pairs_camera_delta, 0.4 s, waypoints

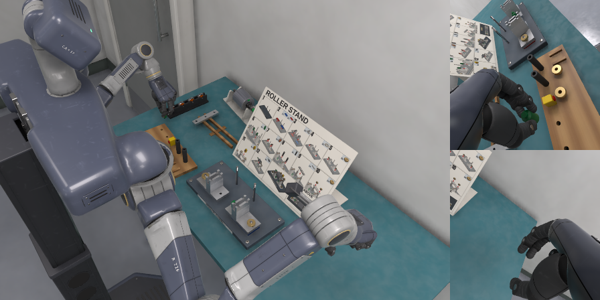R 250 204 867, 0 70 72, 79 -43 43, 37, tips 15 21 124, 24 73 125, 6 73 125, -10 41 66, -22 39 60. L -235 -145 1531, 0 69 72, -67 -53 51, 8, tips 15 -33 124, 25 -55 126, 5 -57 125, -10 -43 56, -22 -42 51. Base. Camera 1130, 0 -70 -71

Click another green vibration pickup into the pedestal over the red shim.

R: position x=+0 y=+0 z=+0 grip=+1 thumb thumb_x=+0 thumb_y=+0 thumb_z=+0 index index_x=+0 index_y=+0 index_z=+0 middle middle_x=+1 middle_y=-1 middle_z=+0 ring ring_x=+0 ring_y=+0 ring_z=+0 little little_x=+0 little_y=+0 little_z=+0 | L: position x=+46 y=+39 z=-55 rotation rx=-0.7 ry=+12.2 rz=+13.1 grip=-8 thumb thumb_x=+5 thumb_y=-27 thumb_z=-11 index index_x=-4 index_y=+14 index_z=-7 middle middle_x=+0 middle_y=+11 middle_z=-6 ring ring_x=+0 ring_y=+0 ring_z=+0 little little_x=+1 little_y=+0 little_z=+0
